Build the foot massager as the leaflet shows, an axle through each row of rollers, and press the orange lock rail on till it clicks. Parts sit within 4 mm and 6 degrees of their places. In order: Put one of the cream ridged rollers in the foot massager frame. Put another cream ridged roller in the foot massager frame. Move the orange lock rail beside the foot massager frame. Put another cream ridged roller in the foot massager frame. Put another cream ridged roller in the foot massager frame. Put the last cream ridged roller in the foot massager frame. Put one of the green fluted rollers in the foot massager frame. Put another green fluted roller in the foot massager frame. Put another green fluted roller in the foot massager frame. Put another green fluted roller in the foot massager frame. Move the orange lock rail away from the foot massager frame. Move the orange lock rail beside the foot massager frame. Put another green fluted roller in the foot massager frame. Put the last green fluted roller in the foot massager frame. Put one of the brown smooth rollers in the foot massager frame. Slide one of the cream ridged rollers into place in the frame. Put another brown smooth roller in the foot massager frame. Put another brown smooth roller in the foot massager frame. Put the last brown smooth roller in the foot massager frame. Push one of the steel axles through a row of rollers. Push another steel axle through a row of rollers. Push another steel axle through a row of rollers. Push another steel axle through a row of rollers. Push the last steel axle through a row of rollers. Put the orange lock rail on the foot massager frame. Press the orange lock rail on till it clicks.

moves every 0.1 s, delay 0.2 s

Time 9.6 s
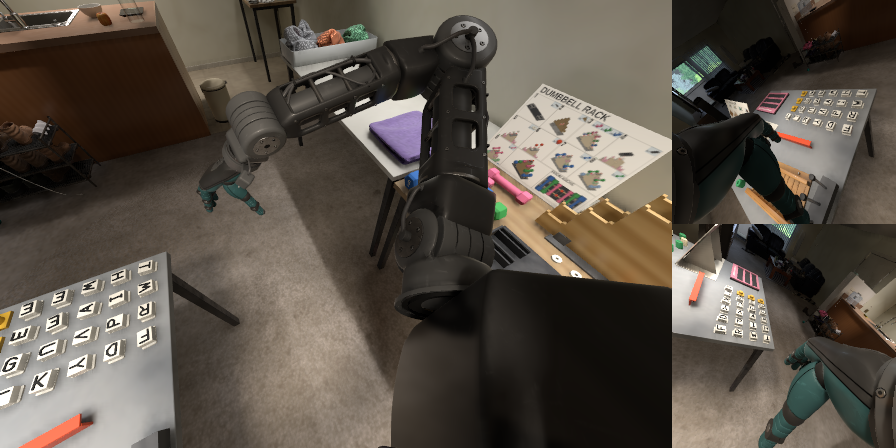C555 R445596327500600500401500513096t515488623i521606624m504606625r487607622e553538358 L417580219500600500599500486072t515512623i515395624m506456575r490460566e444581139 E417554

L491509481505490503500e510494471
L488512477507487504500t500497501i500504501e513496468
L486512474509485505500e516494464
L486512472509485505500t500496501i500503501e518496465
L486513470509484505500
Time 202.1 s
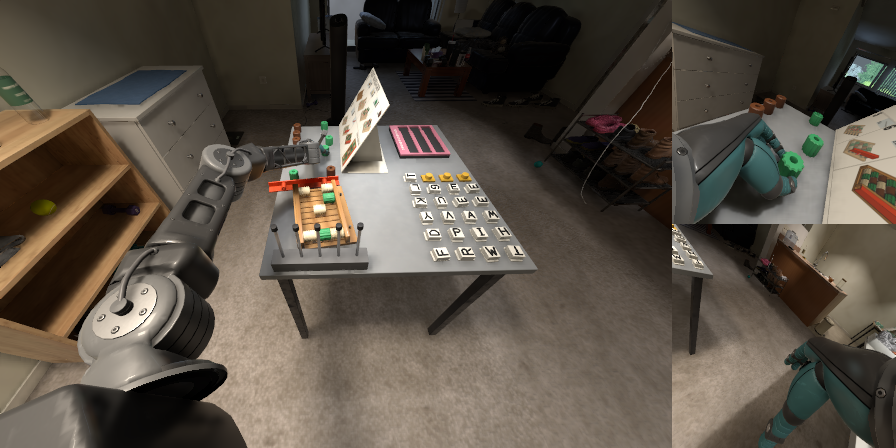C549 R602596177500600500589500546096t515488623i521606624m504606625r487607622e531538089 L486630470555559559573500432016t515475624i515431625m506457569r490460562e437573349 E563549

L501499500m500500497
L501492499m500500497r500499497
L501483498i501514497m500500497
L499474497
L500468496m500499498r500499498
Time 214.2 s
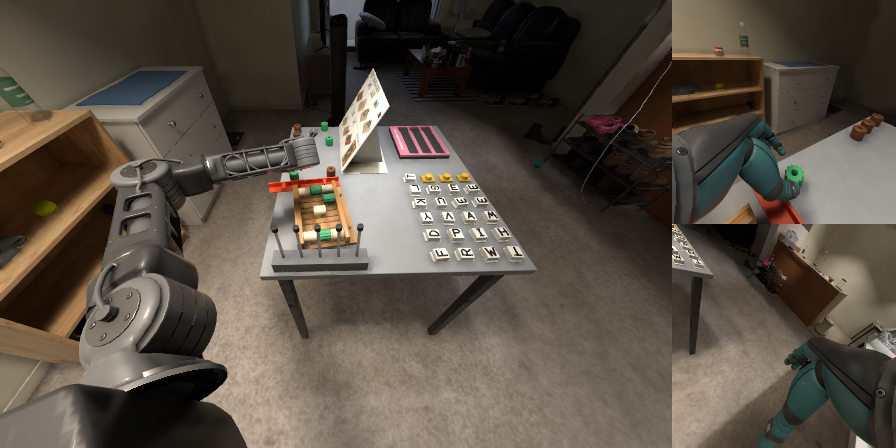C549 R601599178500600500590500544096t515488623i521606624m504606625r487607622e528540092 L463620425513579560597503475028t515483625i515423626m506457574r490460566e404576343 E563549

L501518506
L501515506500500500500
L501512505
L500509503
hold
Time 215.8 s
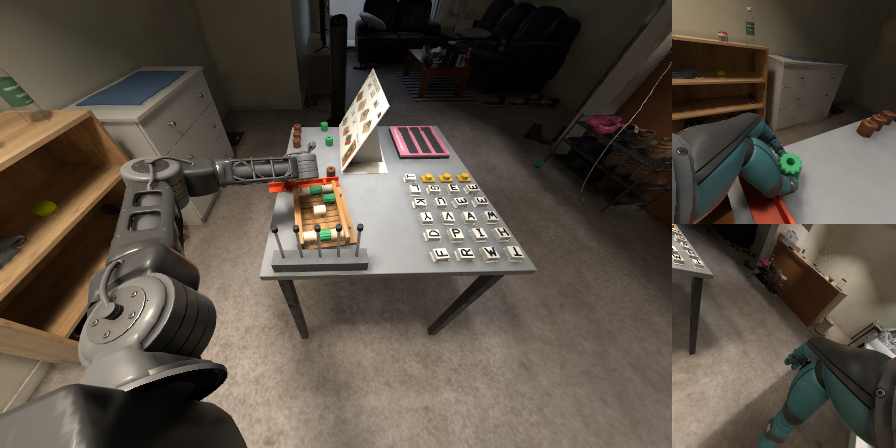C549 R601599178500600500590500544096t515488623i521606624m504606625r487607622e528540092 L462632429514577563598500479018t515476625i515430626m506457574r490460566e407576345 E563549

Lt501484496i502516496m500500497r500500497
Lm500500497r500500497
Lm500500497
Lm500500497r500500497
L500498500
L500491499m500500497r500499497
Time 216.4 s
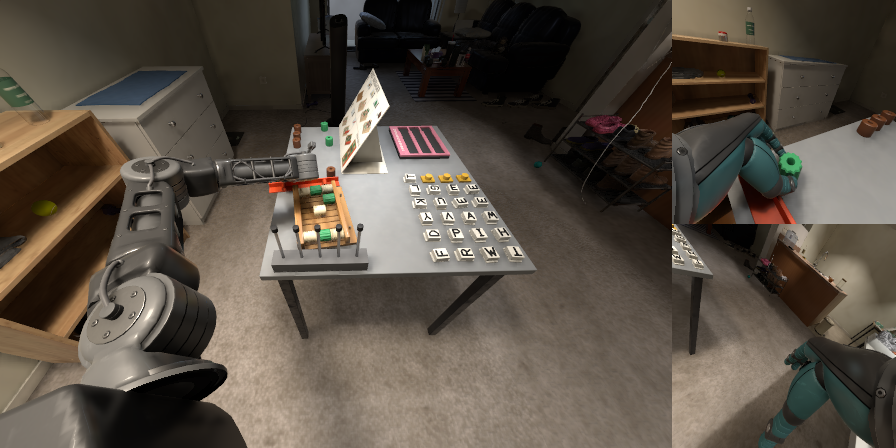C549 R601599178500600500590500544096t515488623i521606624m504606625r487607622e528540092 L462632429514577563598500479016t515475625i515431625m507457568r490460560e407576345 E563549

L500483498
L500474496m500500497r500499498
L500468494500500501500
L501465491498503503500
L503468489495506505500m500499499r500498499
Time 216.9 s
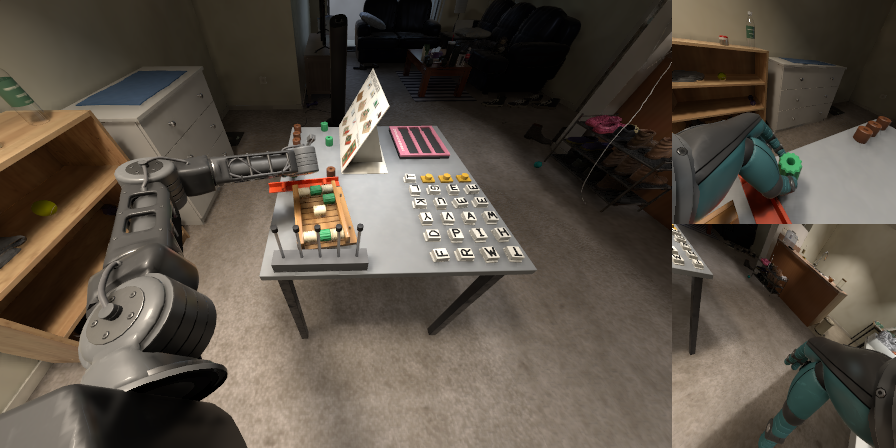C549 R601599178500600500590500544096t515488623i521606624m504606625r487607622e528540092 L462624428514577563598500479016t515475625i515431625m507456564r490458557e406576344 E563549

L505478489492508508500
L507488489490510510500
L508495490489511511500
L508497490489512511500
L508497490490512511500
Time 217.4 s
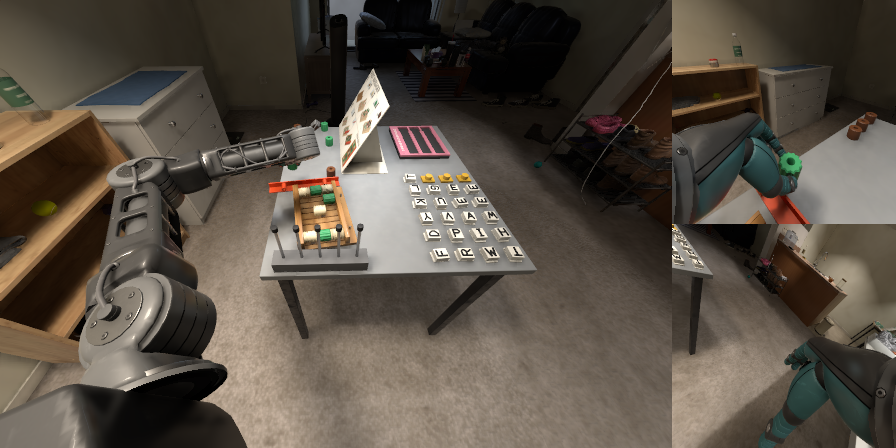C549 R601599178500600500590500544096t515488623i521606624m504606625r487607622e528540092 L464612422511585552594509466017t515475625i515431625m507456563r490457555e404575343 E563549

L509495490490512511500
L509495490489511511500
L509496490489511511500
L508497490489511510500
L508498490489512510500
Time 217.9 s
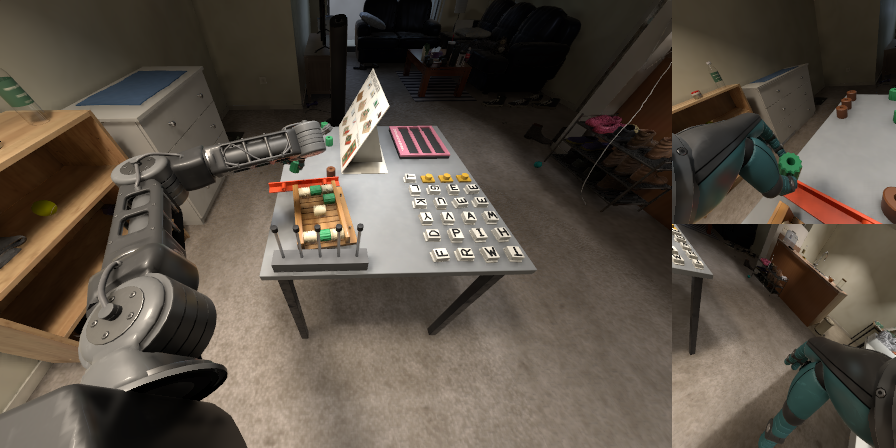C549 R601599178500600500590500544096t515488623i521606624m504606625r487607622e528540092 L468611416502594533582518445017t515475625i515431625m507456563r490456555e406574345 E563549

L508498490490512511500
L508497490490511511500
L509497490489511511500
L509497490489511510500
L509498490489512510500
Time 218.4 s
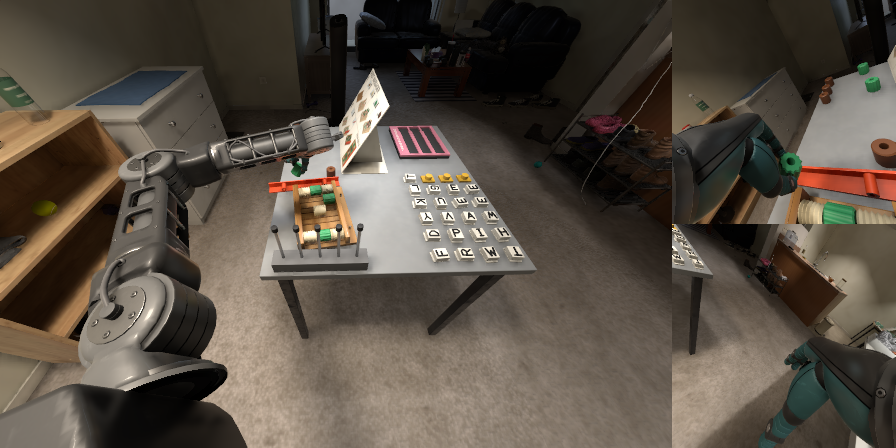C549 R601599178500600500590500544096t515488623i521606624m504606625r487607622e528540092 L471609410488598517565520426017t515475625i515431625m507456563r490456555e409573346 E563549

L509498489489512511500
L509497489489512511500
L509497489490511510500
L507498491492509508500
L506499493494507507500
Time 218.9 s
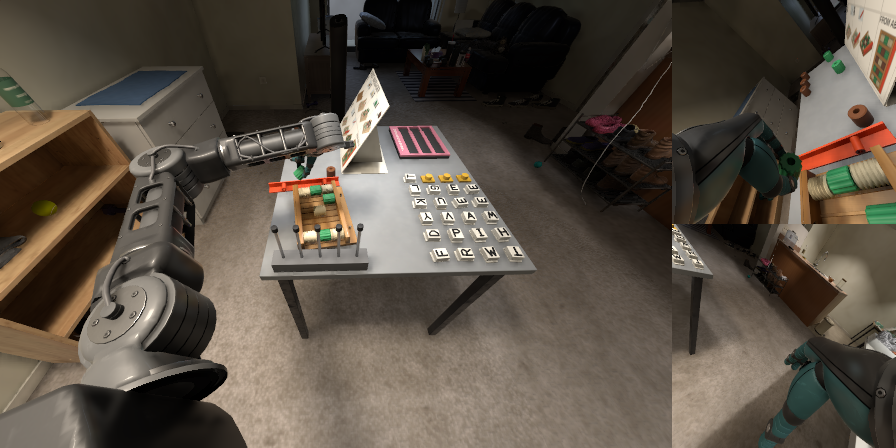C549 R601599178500600500590500544096t515488623i521606624m504606625r487607622e528540092 L475608404470595501542515410017t515475625i515431625m507456563r490456555e415572349 E563549

L504499495495505506500
L504499495495505505500
L505499495495505504500e505497502
L504499495495505504500e505497502
L503499496496505505500e504497502
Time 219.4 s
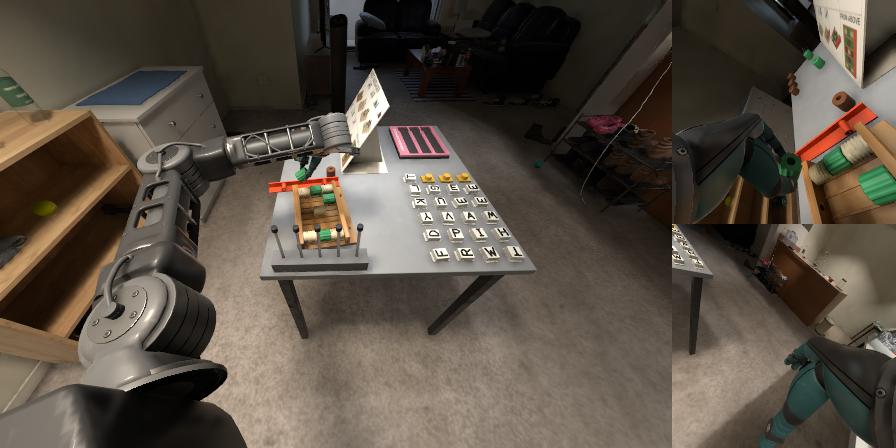C549 R601599178500600500590500544096t515488623i521606624m504606625r487607622e528540092 L477607401460592497532510406017t515475625i515431625m507456563r490456555e418571350 E563549

L503500496496505505500e504499501
Re499499500 L504501494495505505500e504486501
L505506490493506506500
L506511487492508508500t502484496m500499500
L505520485493507508500
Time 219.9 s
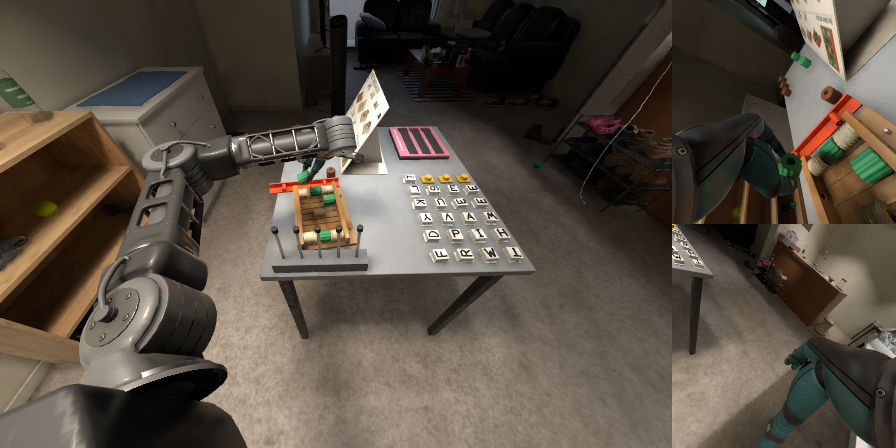C549 R601600178500600500590500544096t515488623i521606624m504606625r487607622e528540092 L479608398453588494523505403017t515475625i515431625m507456563r490456555e420570351 E563549

L503526486495505505500
L500525491
L500519495e500508501
L500510498500500500500
hold
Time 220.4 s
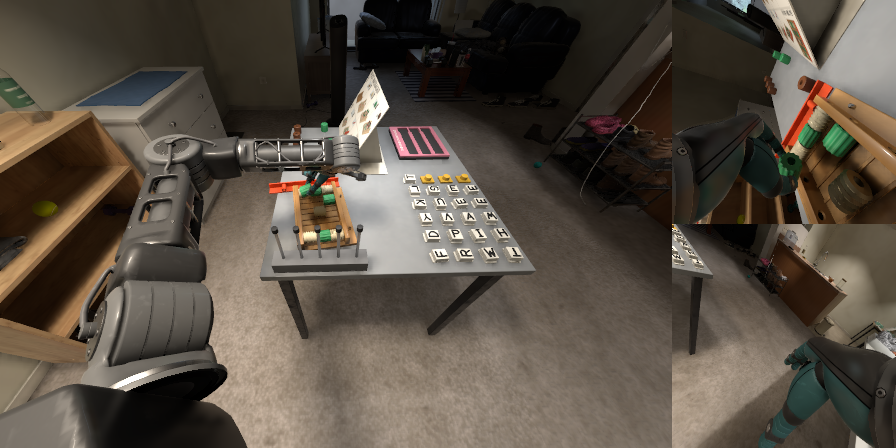C549 R600600178500600500590500544096t515488623i521606624m504606625r487607622e528540092 L480619392446584491516500401017t516475625i515431625m507455563r490456555e422568351 E563549

hold
L500500500
hold
L500503500
L500505500
L500506501
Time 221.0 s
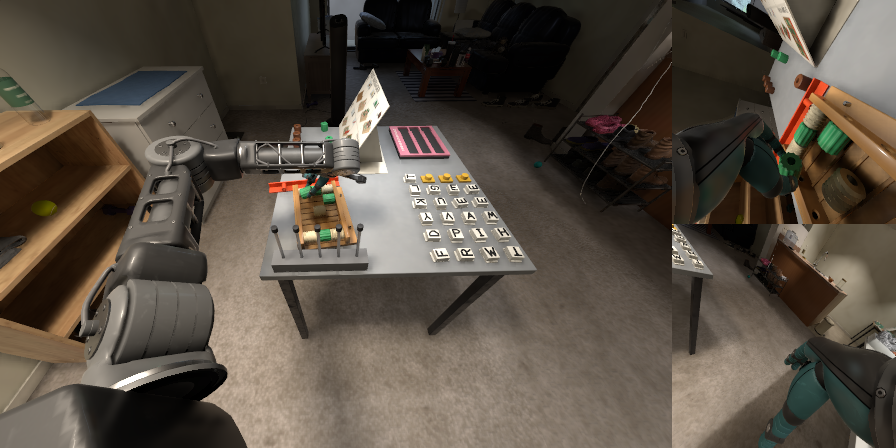C549 R601599178500600500590500544096t515488623i521606624m504606625r487607622e528540092 L480619392446584491516500401017t516475625i515431625m507455563r490456555e422568351 E563549

L500506501
L500506500
L500506500
L500506500
L500507500e500504501
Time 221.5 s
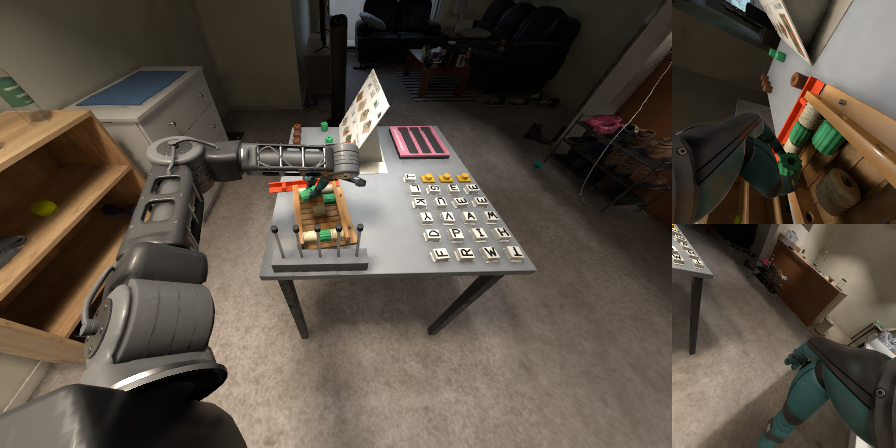C549 R601599178500600500590500544096t515488623i521606624m504606625r487607622e528540092 L480622392446584491516500401017t516475625i515431625m507455563r490456555e422568351 E563549

L500507500e500505501
L500506500
L500505500
L500506500
L500506500
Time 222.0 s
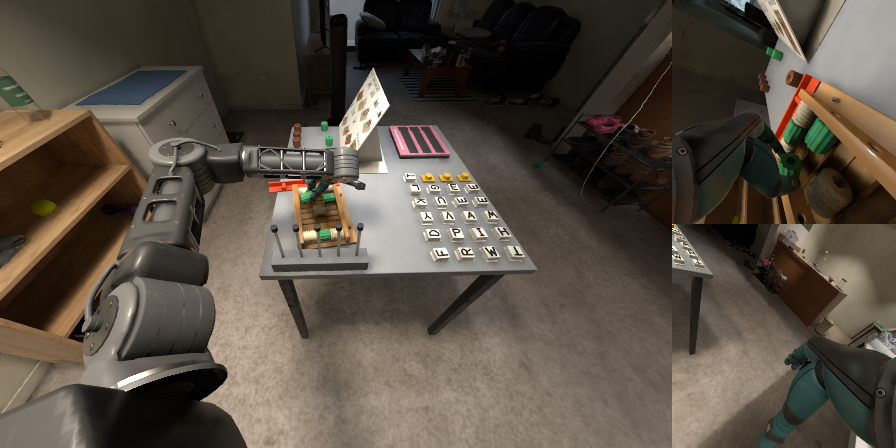C549 R601598178500600500590500544096t515488623i521606624m504606625r487607622e528540092 L480625392446584491516500401017t516475625i515431625m507455563r490456555e422569351 E563549

L500505500
L500505500
L500504500
L501504500
L500504500
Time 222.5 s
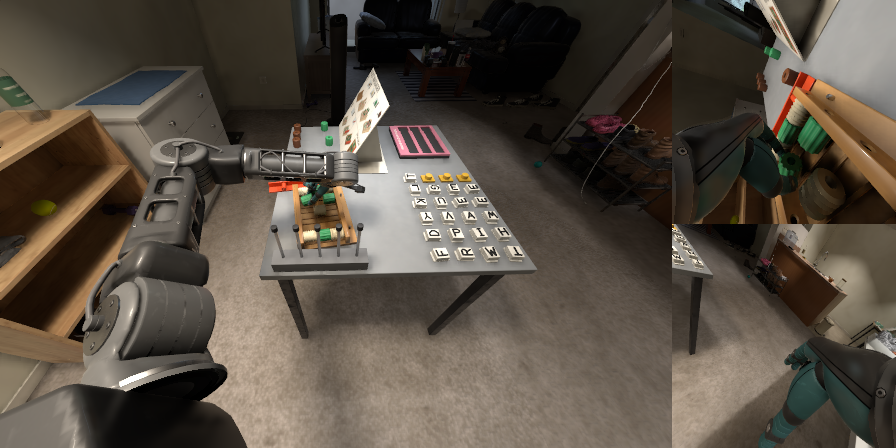C549 R601598178500600500590500544096t515488623i521606624m504606625r487607622e528540092 L480628392446584491516500401017t516475625i515431625m507455563r490456555e423570351 E563549

L500504500
L499504500
L498503499
L500500500
L500501500
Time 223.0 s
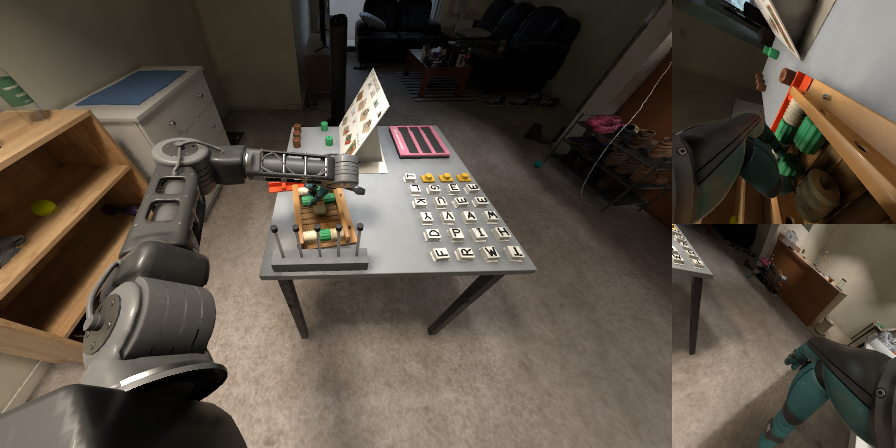C549 R601598178500600500590500544096t515488623i521606624m504606625r487607622e528540092 L481629392446584492516500401017t516475624i515431625m507455563r490456555e423569351 E563549

hold
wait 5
L499501499
L498500499
L497500499
L496500499
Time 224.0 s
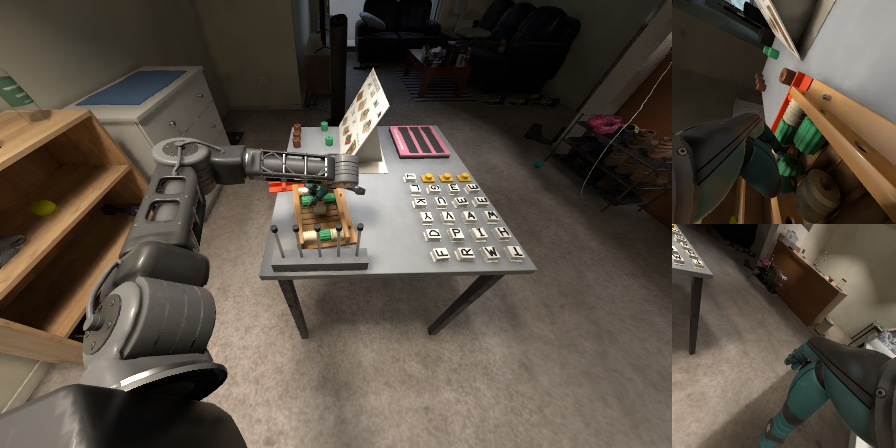C549 R601598178500600500590500544096t515488623i521606624m504606625r487607622e528540092 L481629392446584491516500401017t515475624i515431625m507455563r490456555e423569351 E563549

L496500499
L497500499
L497500499
hold
hold
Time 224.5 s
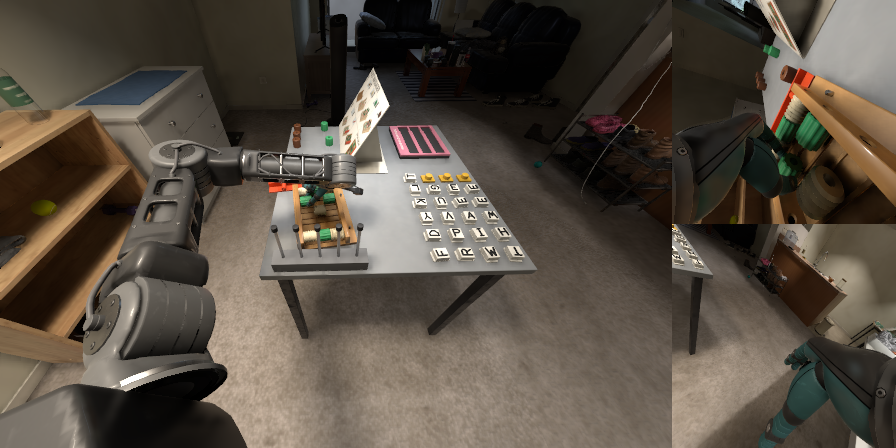C549 R601598178500600500590500544096t515488623i521606624m504606625r487607622e528540092 L479629392446584491516500401017t516475624i515431625m507455563r490456555e421570351 E563549

hold
Lt500491498i501509498
Lt500498500i500502500
Lt500502500i500498500
Lt500503500i500497500
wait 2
Li500499500
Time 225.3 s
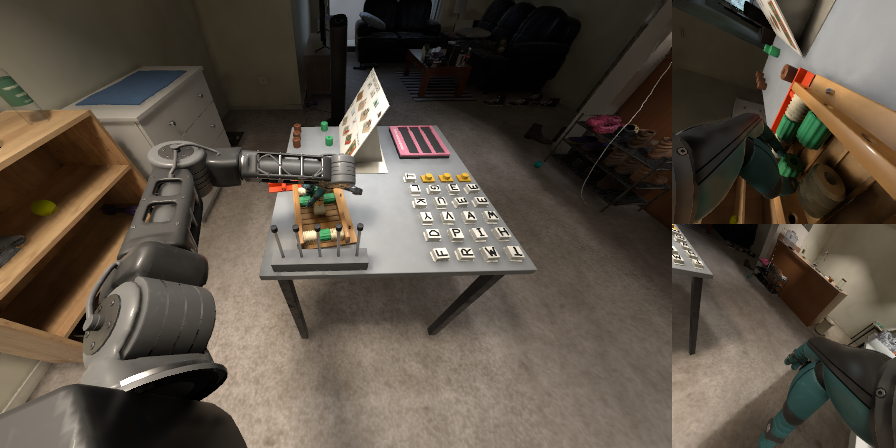C549 R601598178500600500590500544096t515488623i521606624m504606625r487607622e528540092 L479629392446584491516500401020t516477625i515429625m507455563r490456555e421571351 E563549

hold
hold
hold
L501494500
L502486500
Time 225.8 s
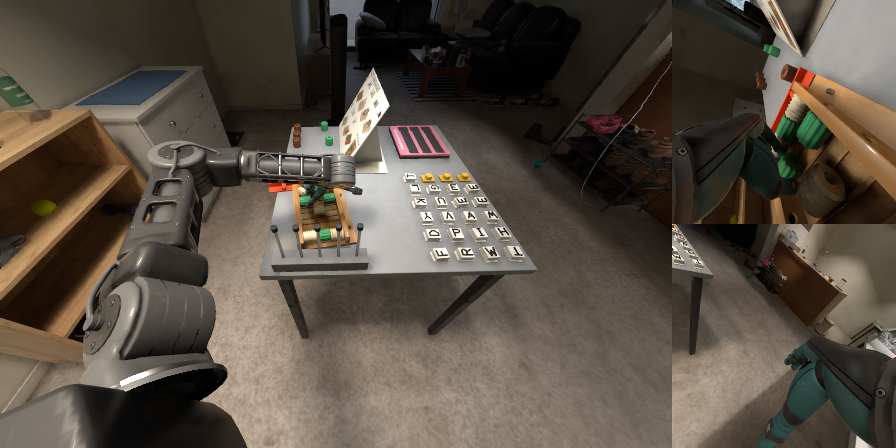C549 R601598178500600500590500544096t515488623i521606624m504606625r487607622e528540092 L479629392446584491516500401022t515478625i515428625m507455563r490456555e421571351 E563549

L503478501t500501500m500501504r500502503
L502474501t500502500i500498500m500501506r500501505
L498470503501500497500m500500506r500501505
L493470505501500493500t499505500i500495500m500500506r500501506
L485478508502500488500m500501505r500501505
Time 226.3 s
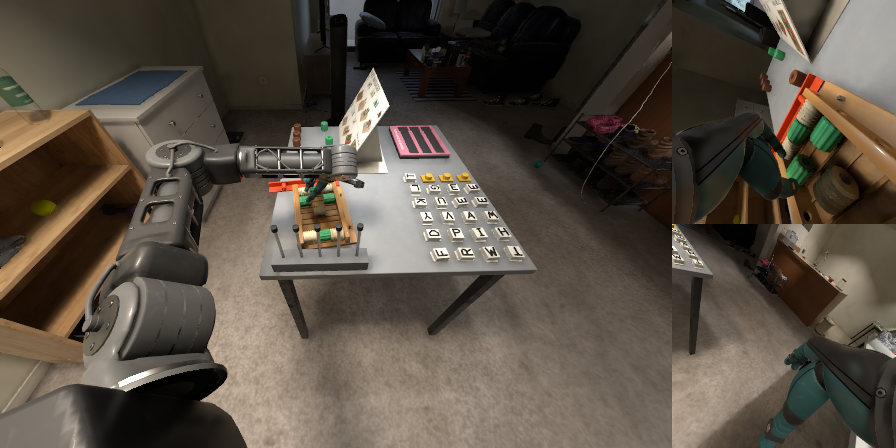C549 R601598178500600500590500544096t515488623i521606624m504606625r487607622e528540092 L479620392447584492516500401023t515479625i515427625m507456567r490458559e420570351 E563549

L478487509503500484500t500505500i500496500m500501504r500501504
L475494510503500482500t500506500i500495500r500501503
L475495510503501482500
L476495510503501482500t500507500i500494500m500500501
L475495509503500482500
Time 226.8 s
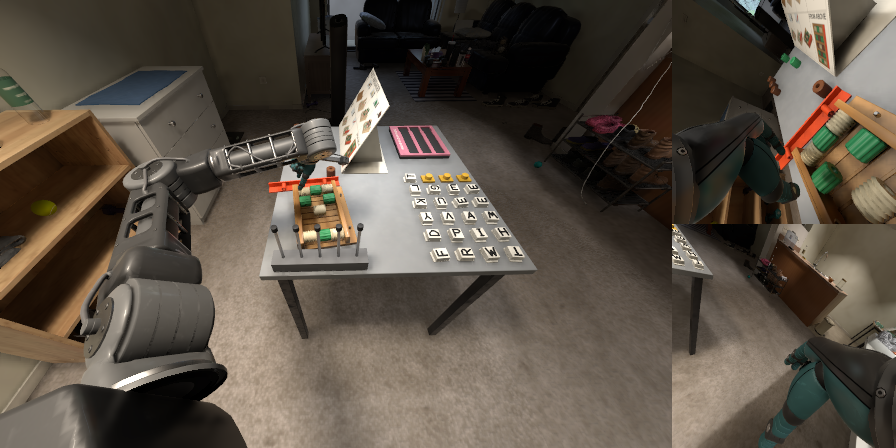C549 R600598178500600500590500544096t515488623i521606624m504606625r487607622e528540092 L472612396466594494516500401031t515485625i515421625m507456573r490459565e407579345 E563549

L475496509504500482500t500507500i500493500
L475497510504500482500
L476497510503500482500t500507500i500493500
L476496510503500482500t500506500i500494500
L475496510503501482500t500507500i500493500
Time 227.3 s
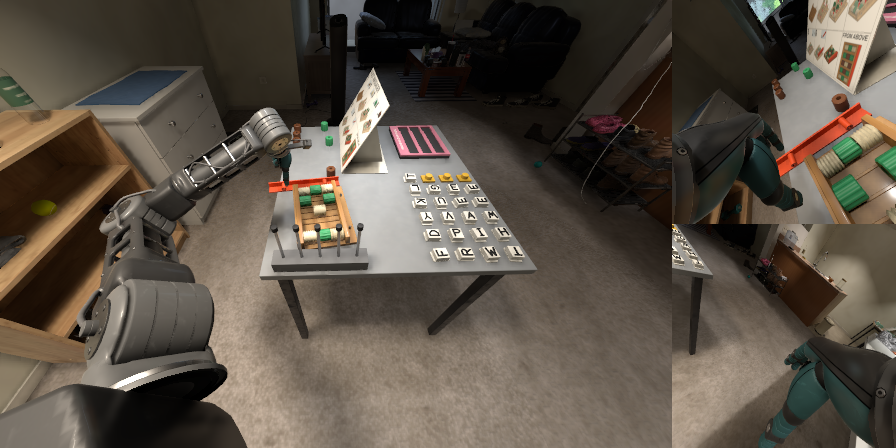C549 R601598178500600500590500544096t515488623i521606624m504606625r487607622e528540092 L461610402498600500515500401045t515494625i515412626m506456574r490460566e393594332 E563549

L475497509503501482500t500506500i500494500e494527476
L477497508503500483500t500506500i500494500e497526479
L480498507503500485500t500505500i500495500e499522482
L484498506502500488500e500516487
L488499505502500491500
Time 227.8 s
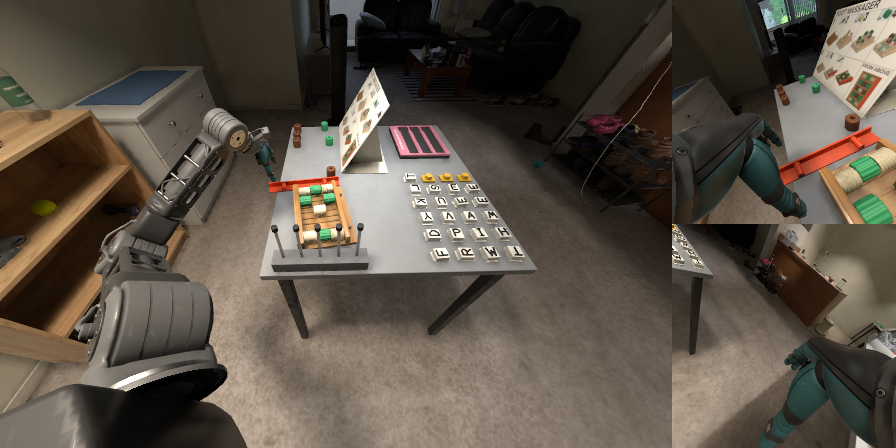C549 R601599178500600500590500544096t515488623i521606624m504606625r487607622e528540092 L449607407532595504514500401062t515505625i515400625m506456574r490460566e388609318 E563549

L494500503501500495500
hold
hold
hold
Lt500501500i502498500m499500504
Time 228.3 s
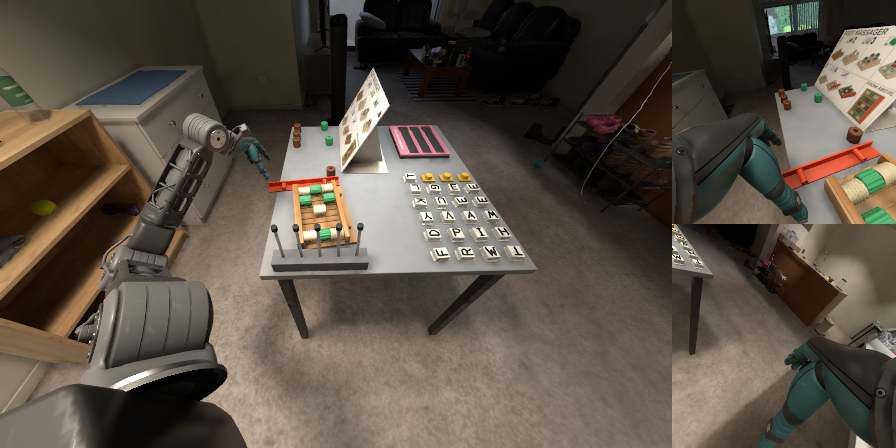C549 R601598178500600500590500544096t515488623i521606624m504606625r487607622e528540092 L446607409542591506513500401064t515507625i515401626m506456574r490460566e388612315 E563549

Lt500502499i504496499m499495522
Lt500504499i507495499m498472544
Lt500504499i507495499m499448544
Lm500449527
Lm503463508
Lm502482501
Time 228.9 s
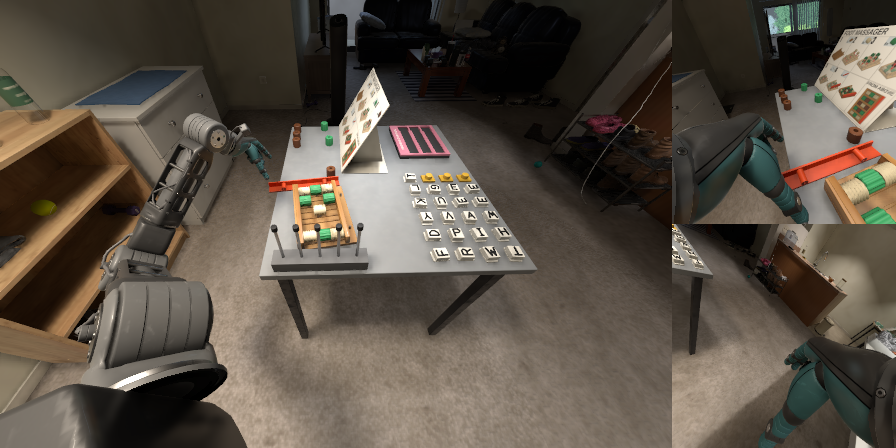C549 R601598178500600500590500544096t515488623i521606624m504606625r487607622e528540092 L446607409542591506513500401081t515510624i521395625m503433618r490460566e388612315 E563549

Lm501491500
Lt500499500i500501500m500499499
L498502501500500497500t500498501i500502501
L496505502501500494500t500494501i500505501m500504500
L492510504502500490500t500494501i500503501m500501500
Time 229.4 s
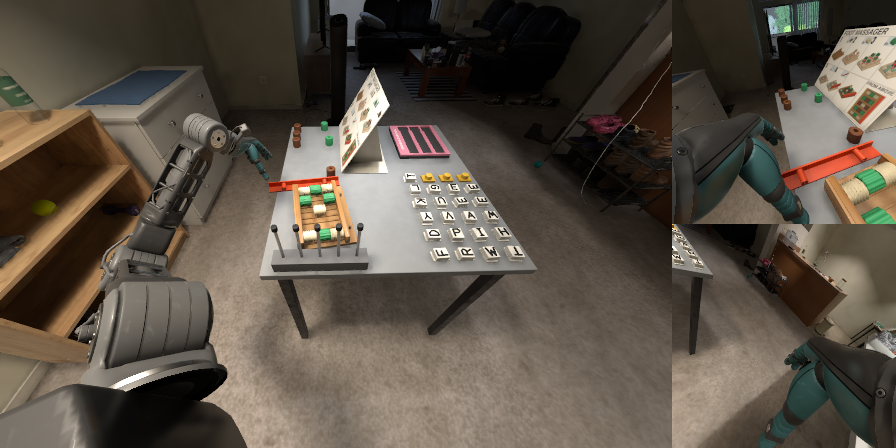C549 R601598178500600500590500544096t515488623i521606624m504606625r487607622e528540092 L446607409542591506513500401096t515512623i523395624m506394626r490460566e388612315 E563549

L491513504502500487500t500490502i500505501m500503501r500500499
L489515505502500484500t500494500i500505500m500505500r499500500
L489515506503500483500t500495500i500510500m500511500r499500500
L489516507503500483500i500509500m500511500r500500501
L489516508503500483500t500492500i500507500m500512500r501500500e501510484
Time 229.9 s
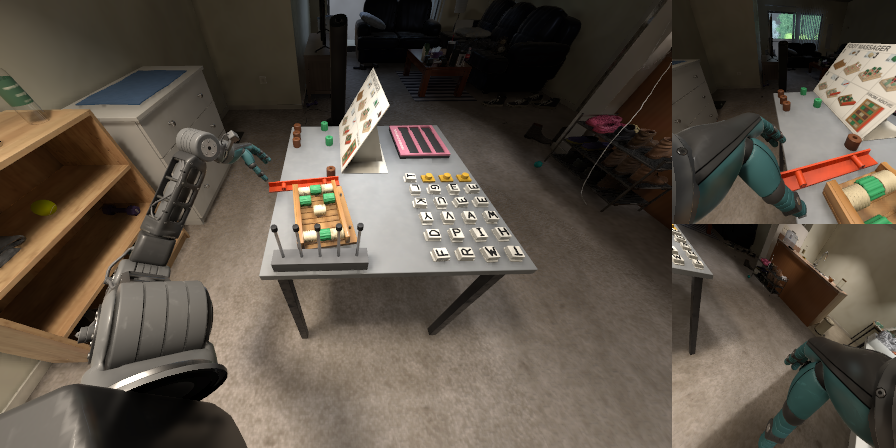C549 R601598178500600500590500544096t515488623i521606624m504606625r487607622e528540092 L443611411558581508513500401086t515502625i523402626m506399626r490460566e389619309 E563549

L489516507503500483500t500495500m500505500e486494482
L488516506502500483500t500490500i500508500m500509500e473478481
L488516506502500483500t500491500i500509500m500505500e472474484
L489515506503500483500t500491500i500510500m500510500e480478489
L490516507503499483500t500491500i500505500m500505500e490489494
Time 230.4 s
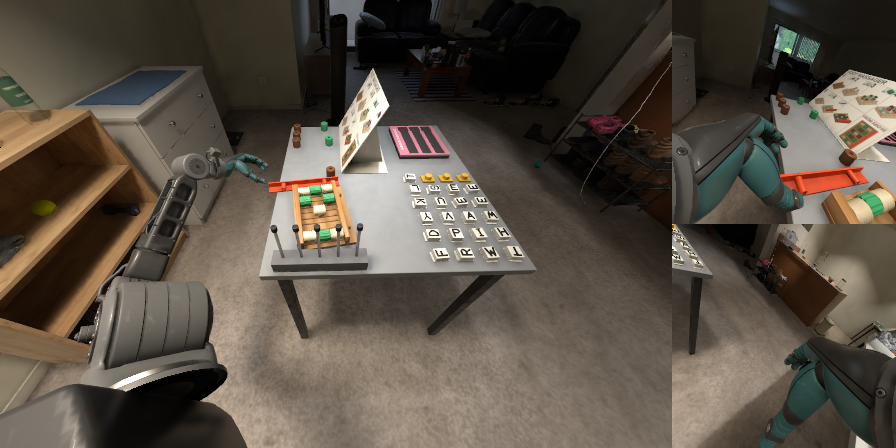C549 R600599178500600500590500544096t515488623i521606624m504606625r487607622e527540092 L437620415581558510513500401062t515492625i523415626m506415626r490460566e383617300 E563549

L491516507502499483500t500492500i500505500m500510500e498498498
L492518506502499485500t500491500i500506500m500505500e503505501
L493518506502500487500t500497500m500505500e506508502
L498519503501500492500t500497500i500507500m500505500e505507502
L503516501i500502499m500502499e503504501
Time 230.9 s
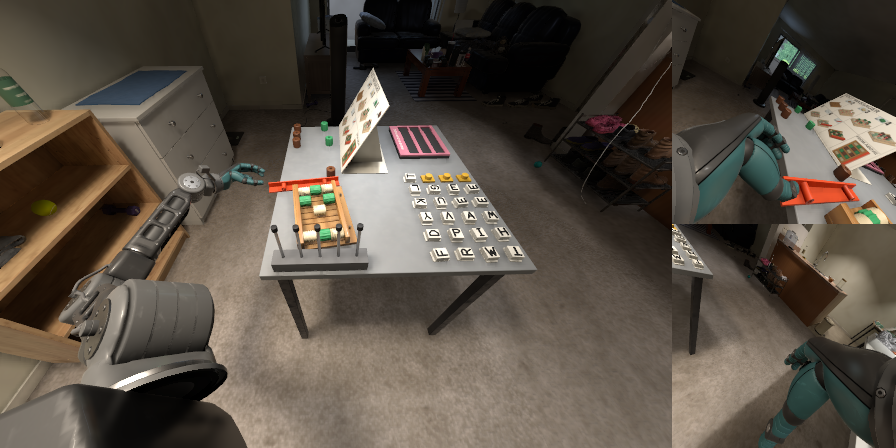C549 R600599178500600500590500544096t515488623i521606624m504606625r487607622e528540092 L434626418593535513514500401040t515480625i523424626m506426626r490460566e381615298 E563549

L503510499t501493499i500504499m500504499r500500499e501501499
Lt500498500m500501500r499500500e500500499
Lt500494499i500505500m500504500r500500499
Lt500498500i501500500m500501500r500500501
L501500500t500501500i500499500
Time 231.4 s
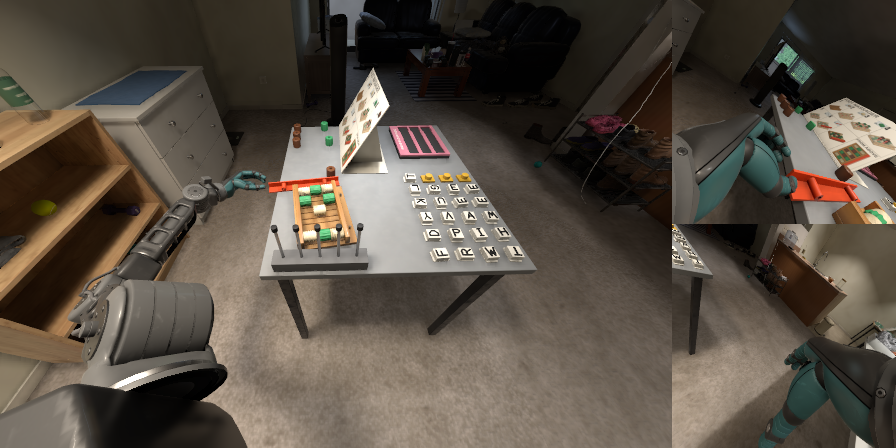C549 R601598178500600500590500544096t515488623i521606624m504606625r487607622e528540092 L433632419595528513514500401028t515474624i523431625m506431625r490460566e382617299 E563549

L505502501t500502500i500499500
L509504501t500501500
L510505502t500495499i500502500m500502500r500500499
L510504502t500501500i500499500m500499500
L509503502t500496500i500501500m500502500e500499503
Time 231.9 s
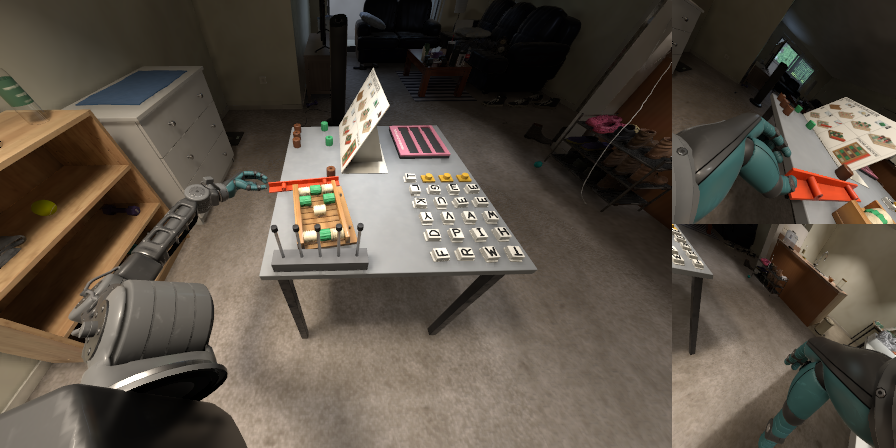C549 R601598178500600500590500544096t515488623i521606624m504606625r487607622e528540092 L436633419595528513513500401027t515474624i524432625m506432625r490460566e383618299 E563549

L509502501t500502500i500499500m500499500e499497503
L509503501t500497500i500502500m500502500e499497503
L508502501t500502500i500501500m500500501r500500501e501499502
L505502501e501500501
hold
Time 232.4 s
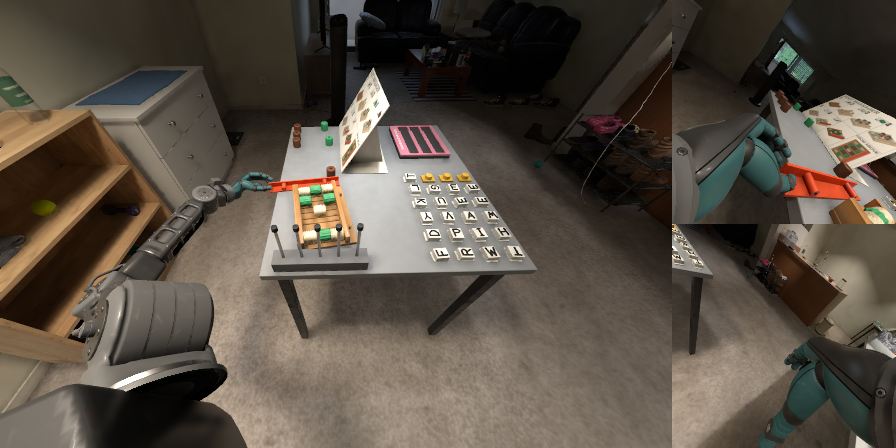C549 R601598178500600500590500544096t515488623i521606624m504606625r487607622e528540092 L440635420595528513513500401023t515472624i524433625m506433625r490460566e383617301 E563549

L500500500
hold
Lt500496500i500504500m500506499
hold
Li500504500m500506499
Lt500497500i500504500m500505500
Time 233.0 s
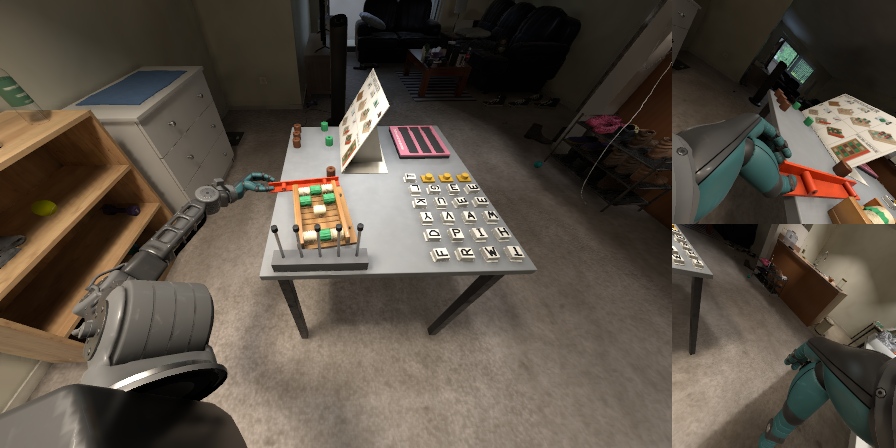C549 R601599178500600500590500544096t515488623i521606624m504606625r487607622e528540092 L441635420595528513514500401024t515473624i524434625m506434626r490460566e383617301 E563549

Li500504500
Lt499497500i500504500m500504500
Lt499497500i500504500m500505500
Lt500497500i500504500
Lt500497500i500504500m500504500
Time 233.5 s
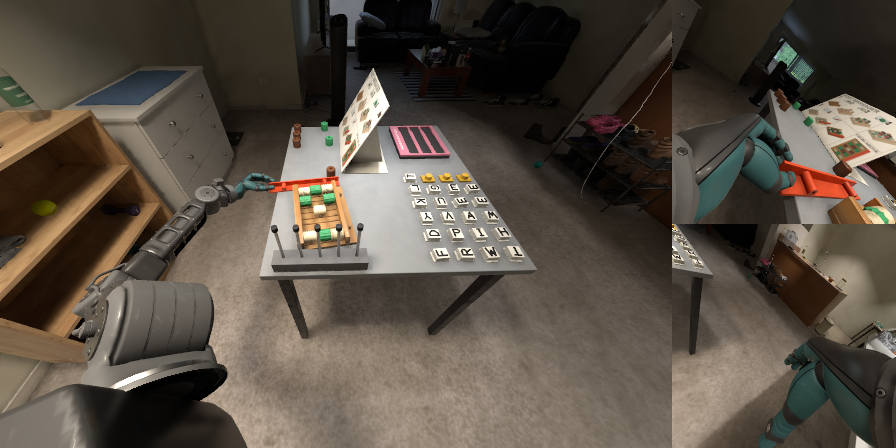C549 R601599178500600500590500544096t515488623i521606624m504606625r487607622e528540092 L441635420595528513514500401010t515467624i524441625m506443625r490460566e383617301 E563549

Lt500496500i500505500m500499500
Li500505500
Lt500495499i499502499m500503499r500500499
Lt502481493i498509496m499511495r500500497
Lt504469484i496515492m499517491
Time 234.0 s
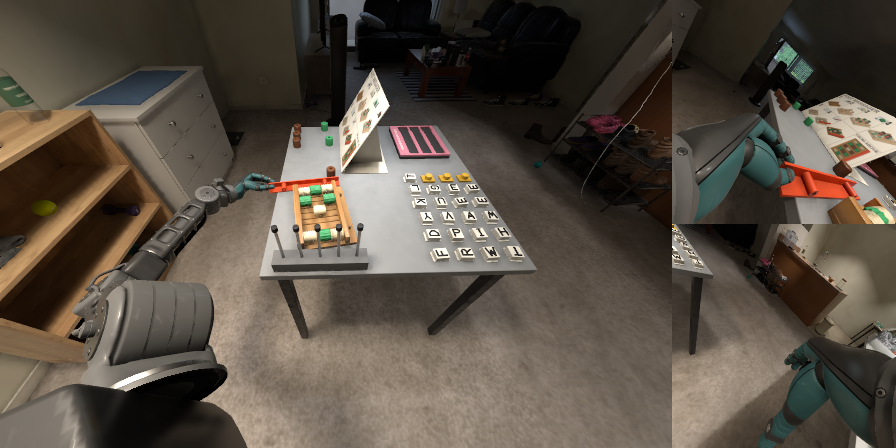C549 R601599178500600500590500544096t515488623i521606624m504606625r487607622e528540092 L441635420595528513514500401003t515464624i524446626m506445625r490460566e383617301 E563549

Lt505465481i496517491m499517490r500500497
Lt503472486i497514493m500514492r500500497
Lt502476489i497513494m500512493r500500497
Lr500500497
Lr500500497
